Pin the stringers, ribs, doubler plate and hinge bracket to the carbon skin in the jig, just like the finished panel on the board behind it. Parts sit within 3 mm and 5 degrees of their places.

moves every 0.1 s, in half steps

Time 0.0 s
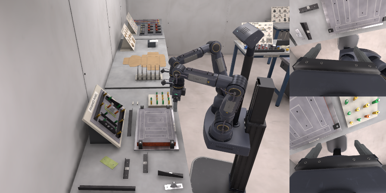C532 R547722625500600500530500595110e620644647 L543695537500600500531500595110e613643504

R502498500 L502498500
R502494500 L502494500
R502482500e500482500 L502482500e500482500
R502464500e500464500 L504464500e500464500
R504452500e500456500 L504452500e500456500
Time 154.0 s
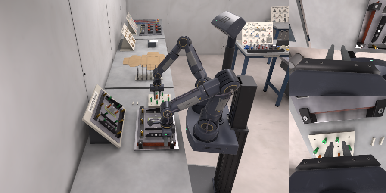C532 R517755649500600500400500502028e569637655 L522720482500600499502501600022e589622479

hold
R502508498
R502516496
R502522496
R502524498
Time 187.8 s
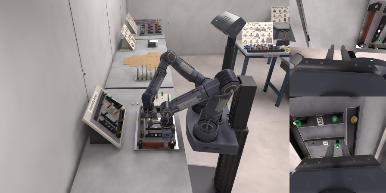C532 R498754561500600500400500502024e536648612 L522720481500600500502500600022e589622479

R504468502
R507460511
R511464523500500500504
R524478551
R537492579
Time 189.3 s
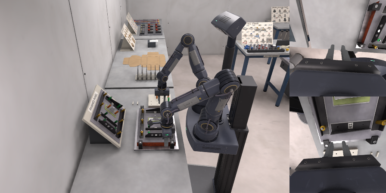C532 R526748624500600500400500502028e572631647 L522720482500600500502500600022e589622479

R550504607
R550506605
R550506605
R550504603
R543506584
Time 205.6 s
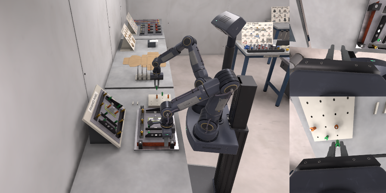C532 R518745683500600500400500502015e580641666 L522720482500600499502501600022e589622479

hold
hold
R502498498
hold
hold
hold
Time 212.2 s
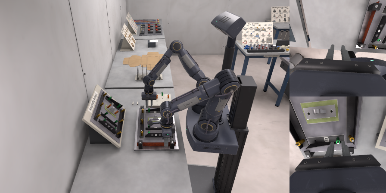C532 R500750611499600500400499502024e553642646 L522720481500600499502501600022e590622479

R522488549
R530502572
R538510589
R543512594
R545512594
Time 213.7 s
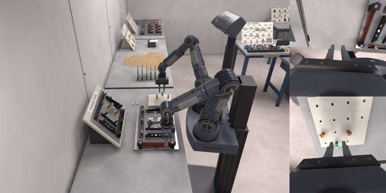C532 R529755679499600500400499502028e584641667 L522720482500600499502501600022e589622479

R513500526
hold
hold
hold
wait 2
R500498498
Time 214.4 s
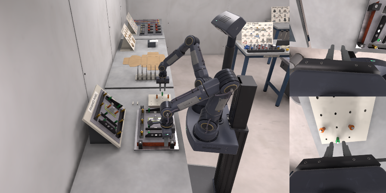C532 R531755682500600500400500502028e585641668 L522720482500600499502501600022e589622479

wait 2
R502500498
hold
R502500498
R502506498
R502514498
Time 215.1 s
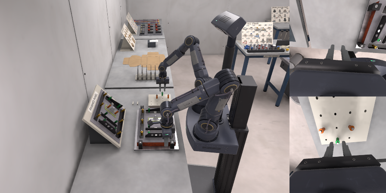C532 R531757682500600500400500502028e585641668 L522720482500600499502501600022e589622479

R502522500
R502524500
R502522500
R502516500500500498500
R502508500
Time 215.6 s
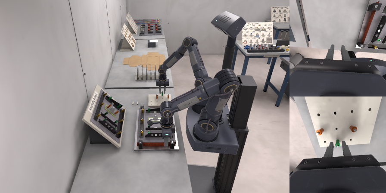C532 R531762682501600500400501502028e582645670 L522720482500600499502501600022e589622479

R502502498
hold
R502498498500500502472
hold
hold
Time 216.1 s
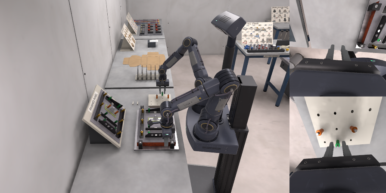C532 R531762682500600500400500502028e582645670 L522720482500600499502501600022e589622479

hold
hold
hold
R502496498
R502488500
R502476500
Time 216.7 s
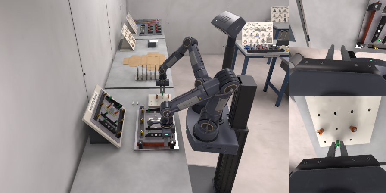C532 R531761682500600500400500502015e582644670 L522720482500600499502501600022e589622479

R502462500
R502452500
R500442498
R500440498
R500450498
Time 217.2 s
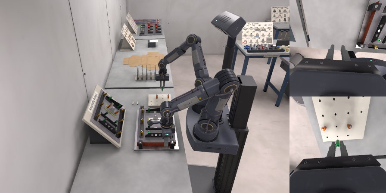C532 R530747682500600500400500502015e587638665 L522720482500600499502501600022e589622479

R502468500
R502484500
hold
hold
hold
R500496482
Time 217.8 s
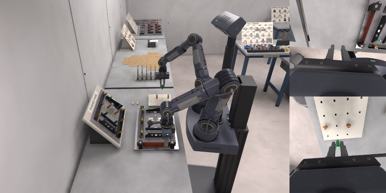C532 R530745682500600500400500502015e589636663 L522720482500600499502501600022e589622479

R498492462
R496486433
R492482411
R492480398
R490480394
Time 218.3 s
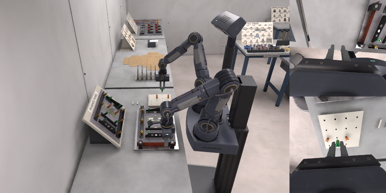C532 R529742666500600500400500502015e589632657 L522720482500600499502501600022e589622479

R490480392
R491480388
R490480392
R489480392
R489480390
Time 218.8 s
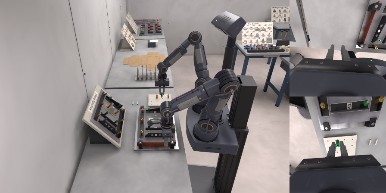C532 R526736635500600501400500502015e586629651 L522720482500600499502501600022e589622479

R491484390e465504492
R491498404
R491516418
R496538445
R500552466
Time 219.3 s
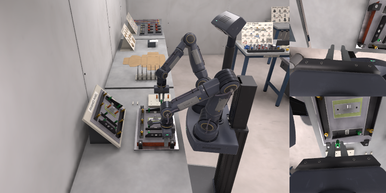C532 R523738611500600501400500502015e573631649 L522720481500600499502501600022e589622479

R502548484
R502534496
R504516500
hold
hold
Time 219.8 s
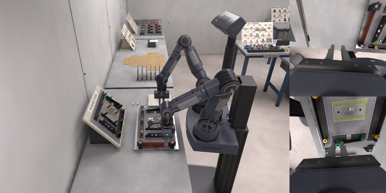C532 R524746609500600500400500502015e567634649 L522720482500600499502501600022e589622479

hold
hold
hold
R502500502
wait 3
R500510500
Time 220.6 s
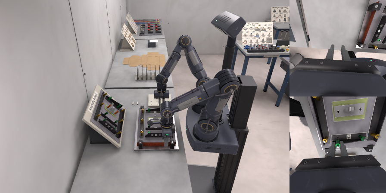C532 R524746610500600500400500502015e567634649 L522720482500600499502501600022e589622479

R500520498
R500522498
R502520500
R504520502
R504520502
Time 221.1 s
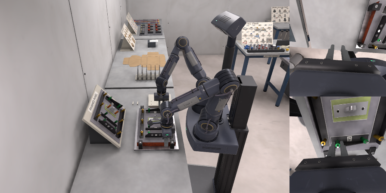C532 R523752609500600500400500502015e562637649 L522720482500600499502501600022e589622479

R502522502
R502522500
hold
hold
R504504502
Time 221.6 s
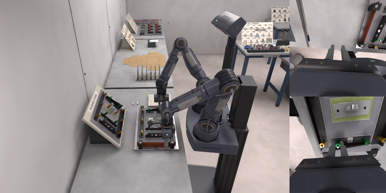C532 R523755609500600500400500502015e560638648 L522720481500600499502501600022e589622479

R502498502
hold
R502498500
hold
hold
R502498500500500500515
R502498500500500500509
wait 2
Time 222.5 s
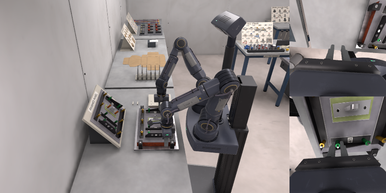C532 R523755609500600500400500502015e560638649 L522720482500600499502501600022e589622479

hold
hold
R502496500
R504482500
R504468502500502500500
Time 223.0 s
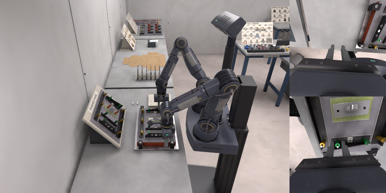C532 R523754609500600500400500502024e561637649 L522720482500600499502501600022e589622479

R503460508500506500500
R500464516500510500504
R498480536500526500500
R495496560500544500500
R494508582500560500500
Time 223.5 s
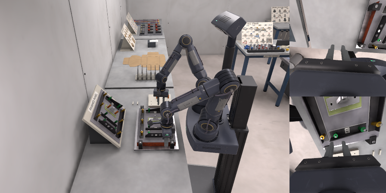C532 R523747615500600500401500516027e569634650 L522720481500600500502500600022e589622479

R493512594500568500500
R494514600500572500500
R494516602502574500500
R494514602502572500500
R494514602500572500500e507514523
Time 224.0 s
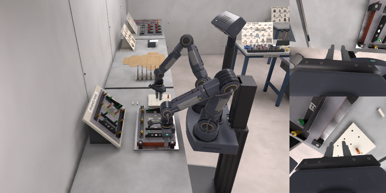C532 R520751644501600500436500577028e573635654 L522720482500600499502501600022e589622479

R494512600500572500500e503516525
R495512596502570500500e498516520
R496512588502564500500
R496510572500552500500
R498504550500538500500
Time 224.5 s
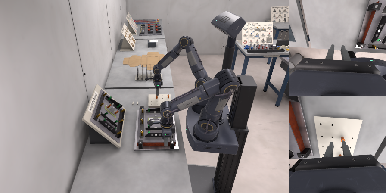C532 R518754668501600500491500600028e572639660 L522720482500600499502501600022e589622479

R500502530502524500500
R501500512
hold
R502498500500500500500
hold
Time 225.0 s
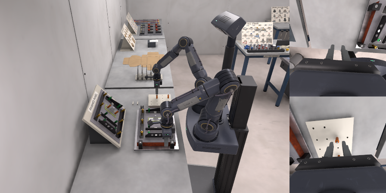C532 R518755672501600500502500600028e572640661 L522720482500600499502501600022e589622479

R502500498
R502508496500500502500
R503516494
R502522496
R502526498
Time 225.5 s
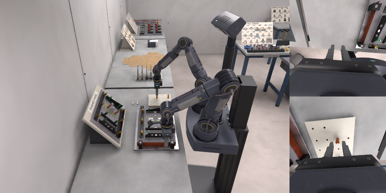C532 R518757672500600500502500600028e571641661 L522720482500600499502501600022e589622479

R502524500
R502518500
R500510500
hold
hold
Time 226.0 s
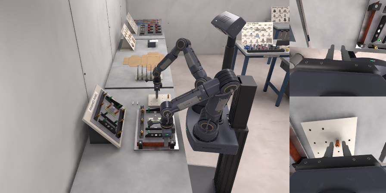C532 R518762672500600500502500600028e568643662 L522720482500600499502501600022e589622479

R502498498500500500472
hold
hold
R502498500
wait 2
R502496500
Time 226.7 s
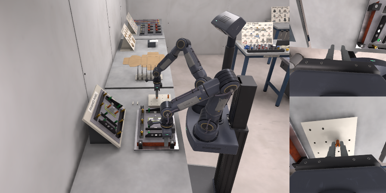C532 R518762672500600500502500600015e568643662 L522720482500600499502501600022e589622479

R502488498
R502476498
R502462498
R502452500
R502444500
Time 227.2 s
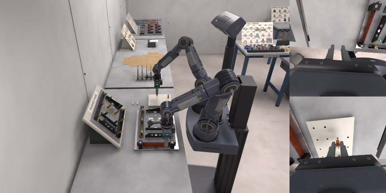C532 R518755672500600500502500600015e572640660 L522720482500600499502501600022e589622479

R502438500
R502450498
R502470498
R500486498
hold
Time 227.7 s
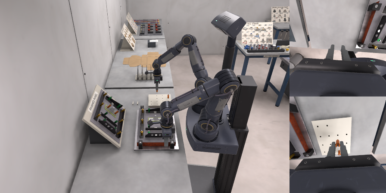C532 R518744671500600500502500600015e577635657 L522720482500600499502501600022e589622479

hold
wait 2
R500484496
R500472486
R493472459
R488480432
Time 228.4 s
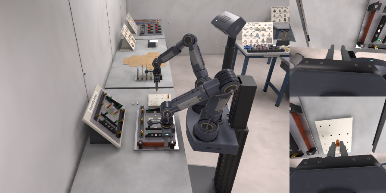C532 R518740668500600500502500600015e578633655 L522720482500600499502501600022e589622479

R482488409
R478494395
R479496387
R481494385
R479492387
